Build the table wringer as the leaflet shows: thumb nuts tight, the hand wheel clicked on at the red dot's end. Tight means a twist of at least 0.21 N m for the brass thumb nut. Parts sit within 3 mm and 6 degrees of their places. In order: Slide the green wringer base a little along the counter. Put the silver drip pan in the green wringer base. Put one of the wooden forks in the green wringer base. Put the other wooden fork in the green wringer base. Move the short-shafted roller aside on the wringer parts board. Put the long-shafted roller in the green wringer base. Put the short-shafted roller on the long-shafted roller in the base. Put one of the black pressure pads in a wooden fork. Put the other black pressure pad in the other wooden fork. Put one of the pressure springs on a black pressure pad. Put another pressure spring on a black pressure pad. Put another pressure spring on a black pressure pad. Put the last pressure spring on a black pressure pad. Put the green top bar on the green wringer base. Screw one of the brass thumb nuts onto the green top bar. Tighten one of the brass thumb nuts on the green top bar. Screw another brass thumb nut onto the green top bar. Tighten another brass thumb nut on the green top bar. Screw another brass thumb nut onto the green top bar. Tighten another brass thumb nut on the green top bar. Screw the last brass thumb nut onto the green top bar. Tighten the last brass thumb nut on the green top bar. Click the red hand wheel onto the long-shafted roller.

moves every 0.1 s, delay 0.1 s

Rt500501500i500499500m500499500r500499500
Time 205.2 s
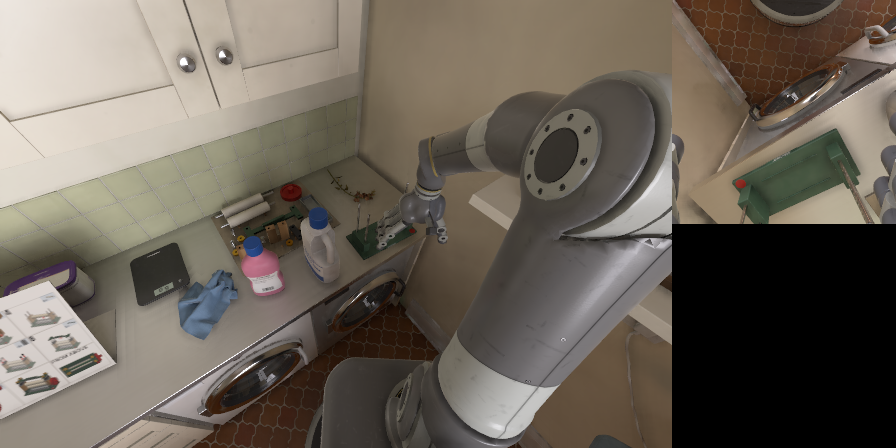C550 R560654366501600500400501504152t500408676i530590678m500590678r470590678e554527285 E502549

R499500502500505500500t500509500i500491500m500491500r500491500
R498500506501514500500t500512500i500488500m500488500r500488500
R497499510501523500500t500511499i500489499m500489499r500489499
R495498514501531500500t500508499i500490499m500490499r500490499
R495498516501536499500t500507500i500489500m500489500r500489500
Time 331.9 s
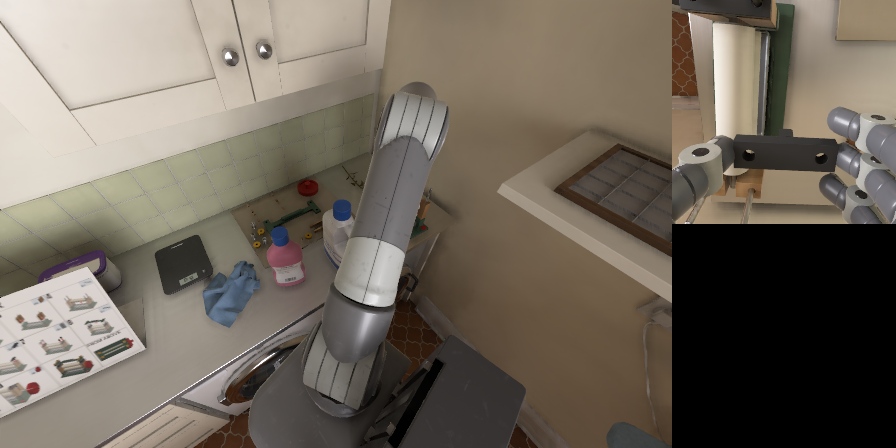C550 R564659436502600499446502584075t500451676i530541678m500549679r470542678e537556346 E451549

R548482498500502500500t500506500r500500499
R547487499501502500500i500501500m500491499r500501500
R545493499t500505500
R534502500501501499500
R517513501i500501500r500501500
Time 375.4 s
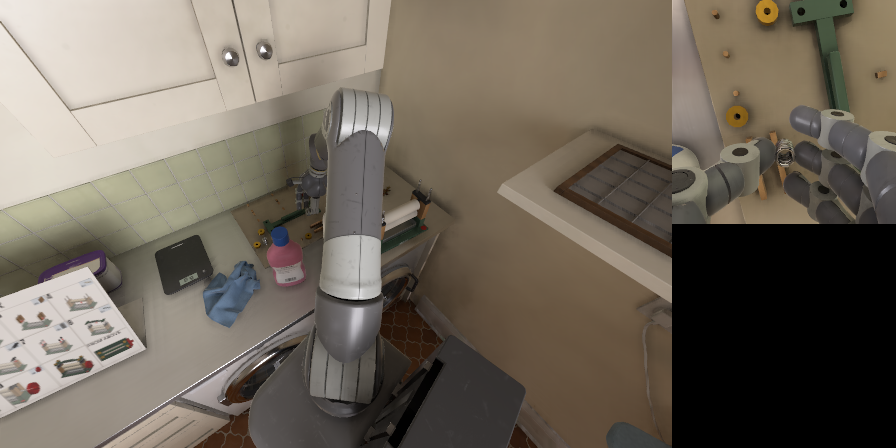C550 R482684428475597498470494595013t500482676i530513678m500518679r470511678e516556351 E451549

R547481515499507500500
R548481514499507500500
R548481513500507499500
R548481511500507499500
R547481509500508500500
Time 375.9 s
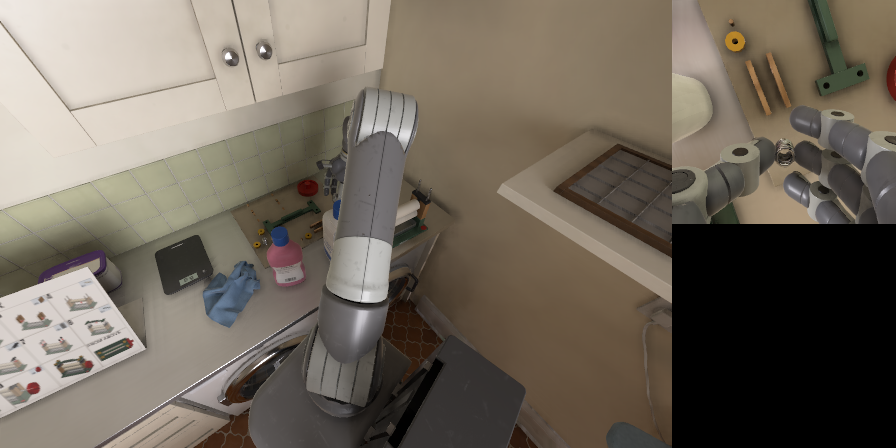C550 R509673436475597501483495598013t500482676i530513678m500518679r470511678e525555349 E451549

R549482507500508500500
R550481506500508500500
R549481505500508500500
R548481504500508500500
R549482504500508500500
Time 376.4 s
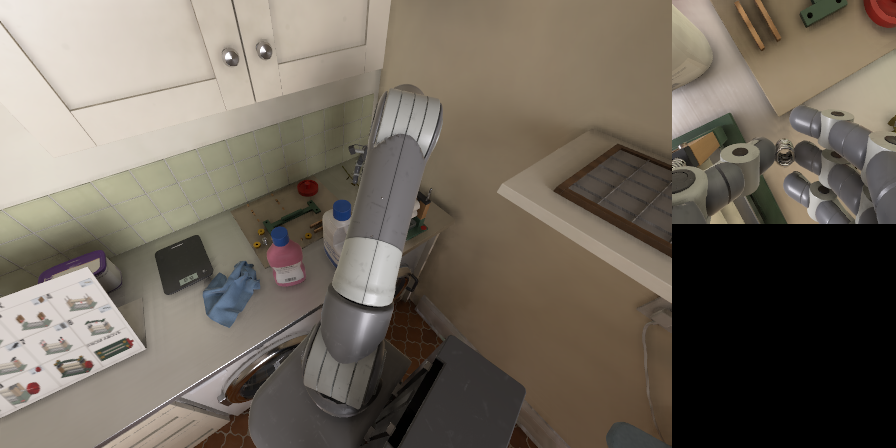C550 R536663439475597505499495600013t500482676i530513678m500518679r470511678e534555346 E451549

R549482503501508500500
R550482502501508499500
R550481502501508499500
R550483501500508500500
R551485500500509500500
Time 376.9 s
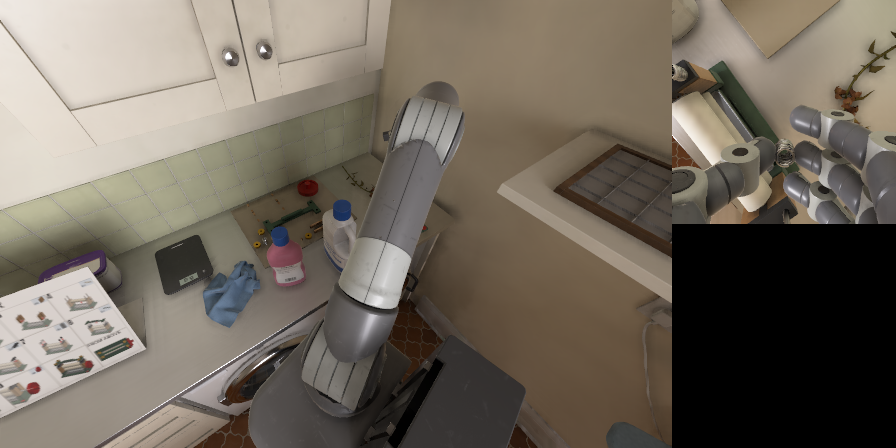C550 R564653441476597510514494599013t500482676i530513678m500518679r470511678e543559346 E451549

R549489501501509500500
R546494500501508500500
R534503500501506500500
R517513501
R505515500
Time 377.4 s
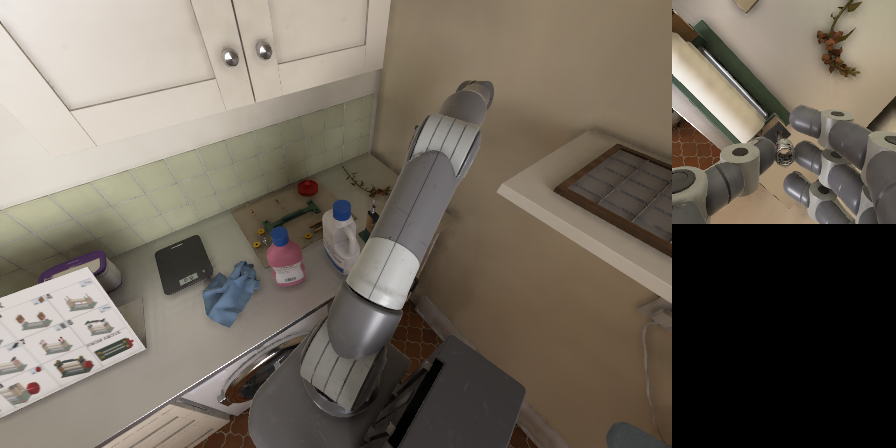C550 R584652441477596513526493596013t500482676i530513678m500518679r470511678e551566347 E451549

R499507500500500499500
hold
hold
R500500500
R500501500
R500502500
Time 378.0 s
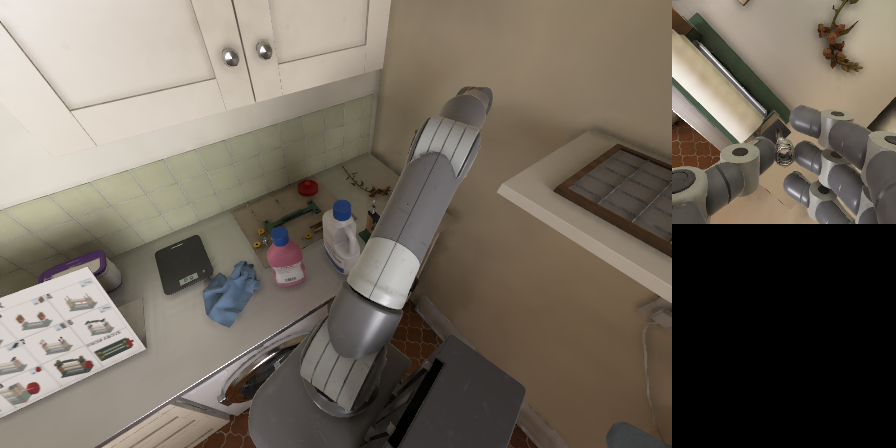C550 R584654441478597513526493596013t500482676i530513678m500518679r470511678e551566347 E451549

R500504500
R500504500
R500504499
R500503499
R500503500
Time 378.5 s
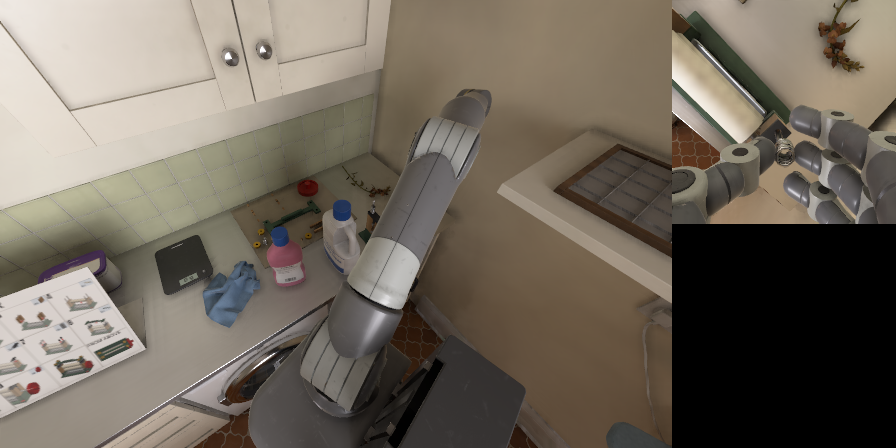C550 R584656441478597513526493596013t500482676i530513678m500518679r470511678e551567347 E451549

R500503500
R499503500
hold
hold
hold
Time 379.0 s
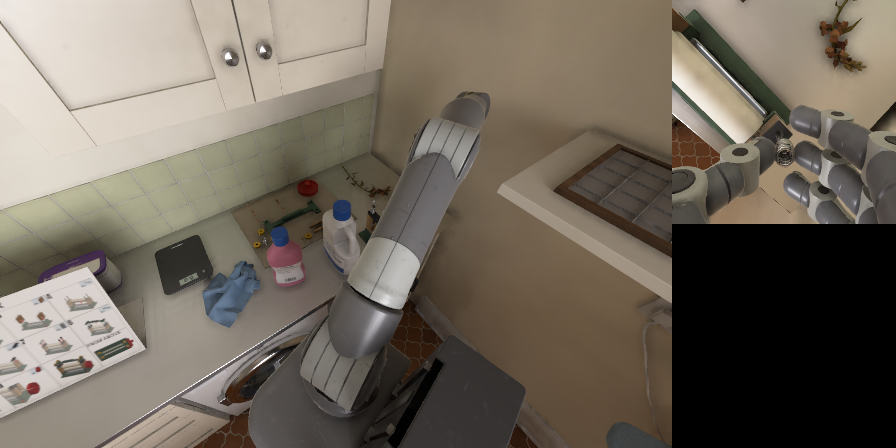C550 R584657441478597513526493596013t500482676i530513678m500518679r470511678e551567348 E451549

R501503500
R501506499
R500506500
R499504500
R499504500
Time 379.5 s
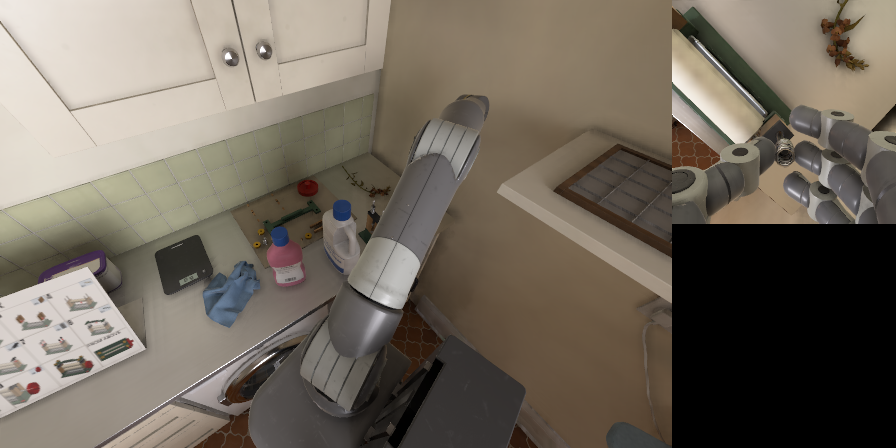C550 R584660441478597513526493596013t500482676i530513678m500518679r470511678e552568348 E451549

R500503500
R500503500
R500503500
hold
hold
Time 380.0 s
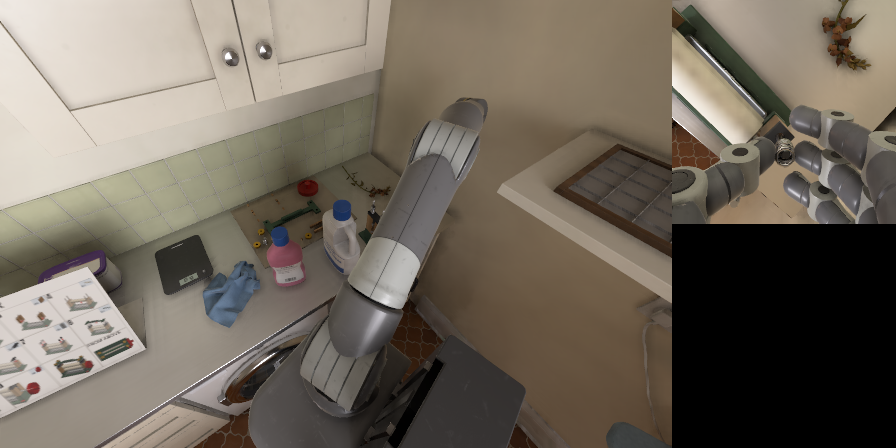C550 R584662441478597513526493596013t500482676i530513678m500518679r470511678e552568348 E451549

hold
R500510499500500501500
R501519499500500502500
R501522500499500502500e509512502
R501518500
R501510499500500501500
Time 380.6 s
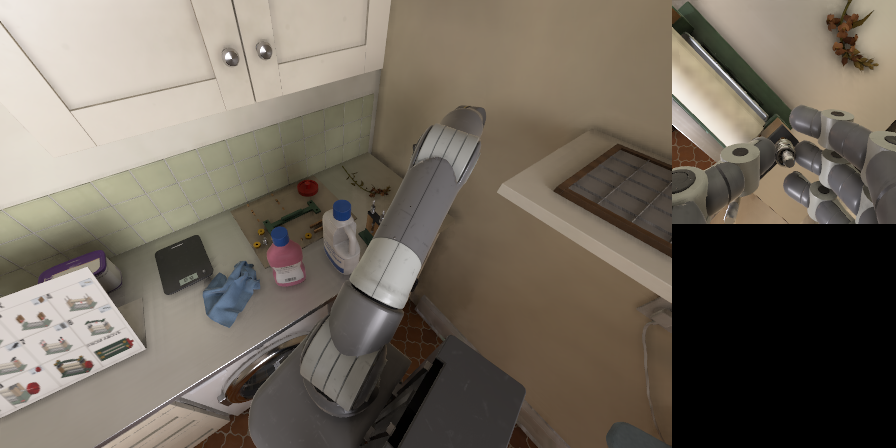C550 R584669441476596512526494596013t500482676i530513678m500518679r470511678e555573349 E451549

hold
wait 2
Rt500501500m500498499
Rt500501500m500499500
Rt500499500i500501500m500501500r500501500
Rt500498500i500503500m500502500r500503500
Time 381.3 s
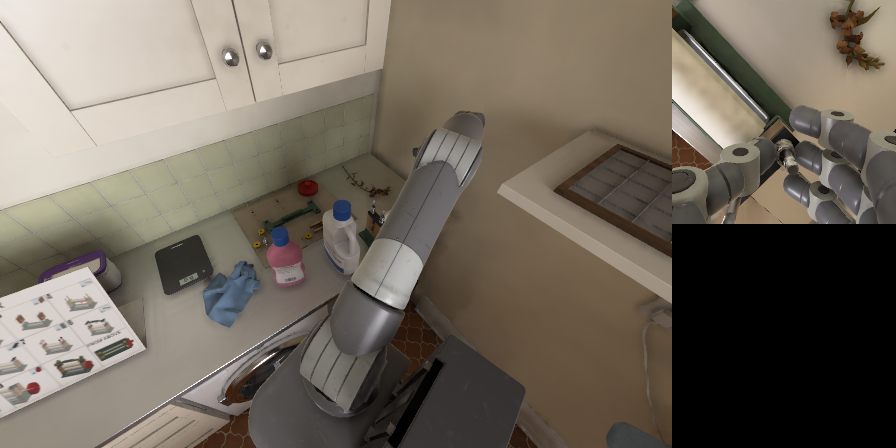C550 R585671441475596513526494596014t500482676i530513678m500518679r470511678e555573349 E451549

Rt500496500i500504500m500503500r500504500
Rt500495500i500505500m500504500r500505500
Rt500493499i500508500m500506499r500510500
Ri500507500m500503499r500509500
hold
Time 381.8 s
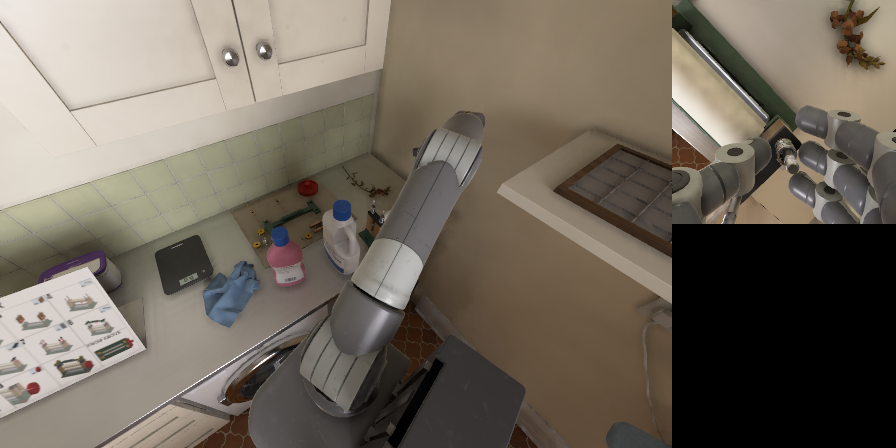C550 R585671441475596513526494596025t500476676i530520678m500524678r470519678e555573349 E451549

Rt500499500
R499498500
R499488500
R499476500
R498465500
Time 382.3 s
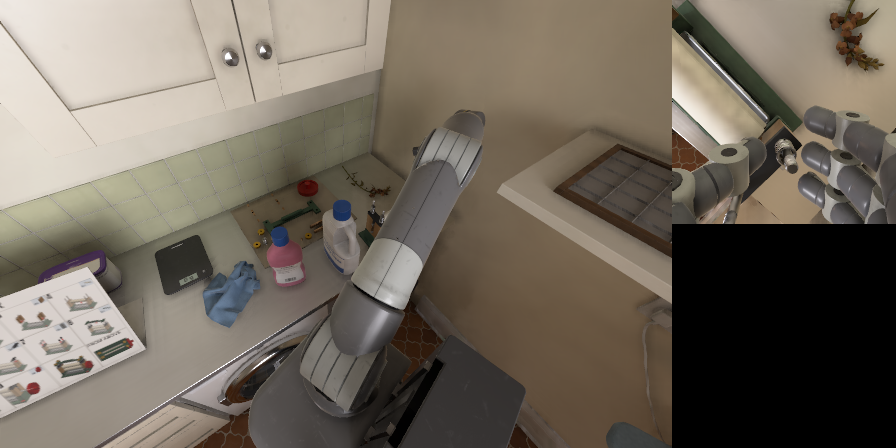C550 R584667441475596513526494596027t500474676i530523678m500524678r470524678e554571348 E451549

R494462499500502500500
R477469498500507499500
R458481496500512499500
R448490495500514499500
R447497494500515499500
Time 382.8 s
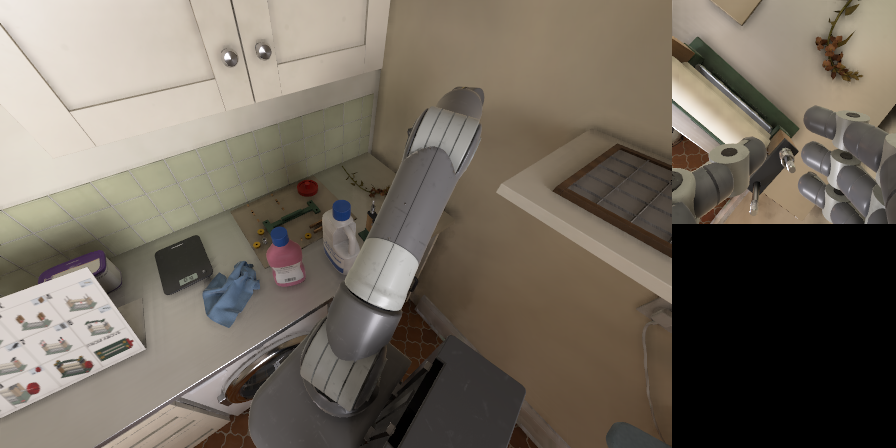C550 R572652440478596516539493592027t500474676i530524678m500524678r470524678e543555342 E451549

R449502494500515499500
R449505493500515499500
R447507492499515500500
R448509490499515500500
R448510490500514500500
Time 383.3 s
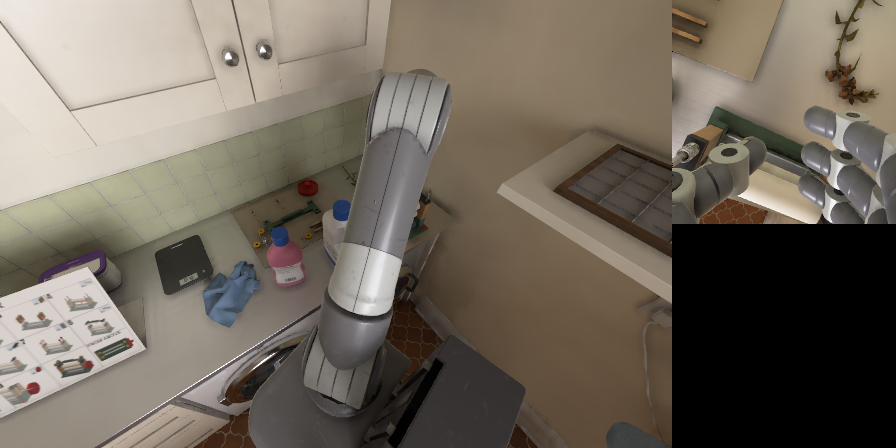C550 R543654437485596522564493577027t500474676i530524678m500524678r470524678e525543335 E451549

R449510490500514499500
R448511489499515499500
R448513489499515500500
R449513489500515500500
R450513488500515500500
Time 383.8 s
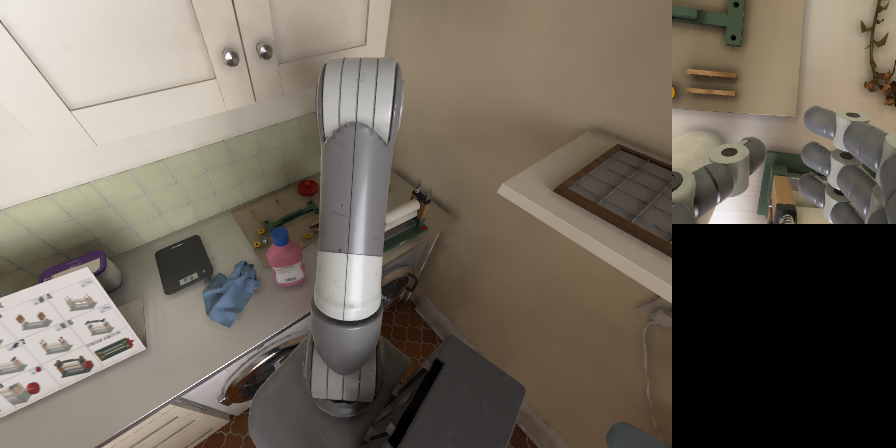C550 R514661431492597524583493555027t500474676i530524678m500524678r470524678e507538331 E451549

R450513488500514500500
R451515488500514500500
R452516487499515500500e469503497
R451515487499515500500e467505497
R451515486500515499500e464506496
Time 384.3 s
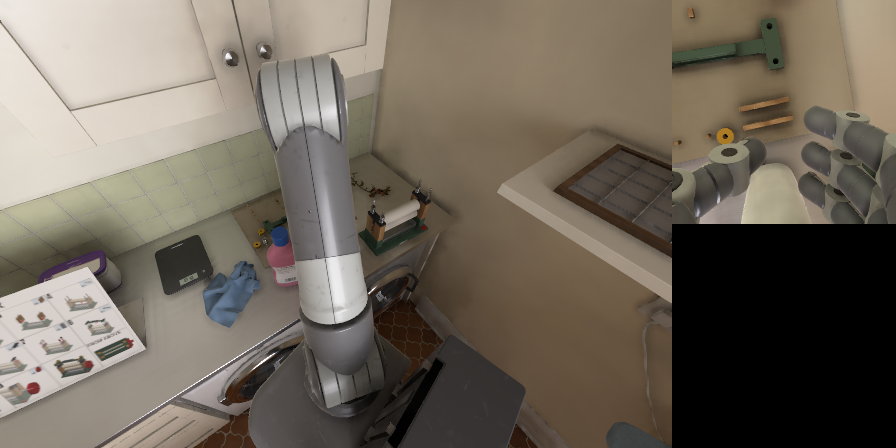C550 R487669424499597525595493530027t500474676i530524678m500524678r470524678e490539329 E451549

R451516486500515499500e462508495
R451516486500515500500
R451517486500515500500
R453518486501515500500
R453519485501515500500
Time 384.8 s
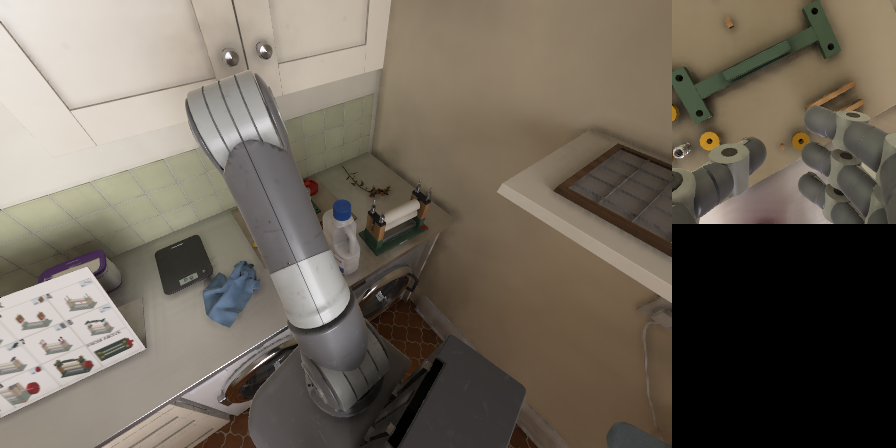C550 R460678416507597524600493501027t500474676i530524678m500524678r470524678e468545326 E451549

R453519485500515500500
R454520485500515500500
R458523486500513500500
R465524488500511500500
R478523492501507500500
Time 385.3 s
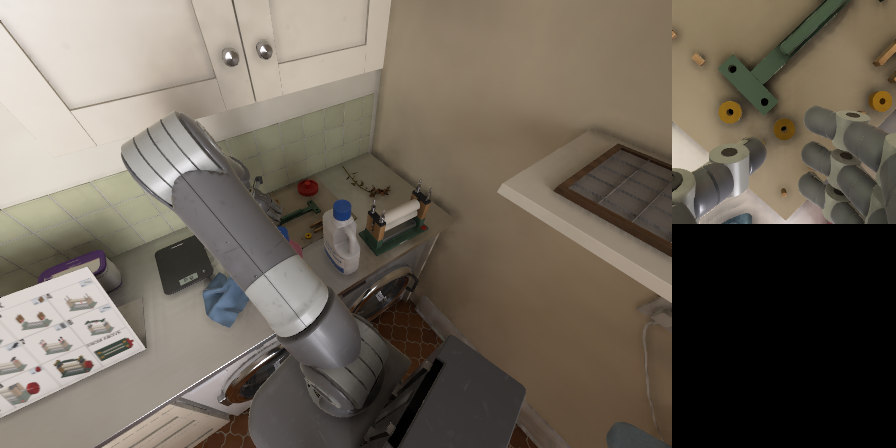C550 R436690408514597521596492474027t500474676i530524678m500524678r470524678e448558322 E451549

R491519497501503500500
R498511499
hold
hold
hold
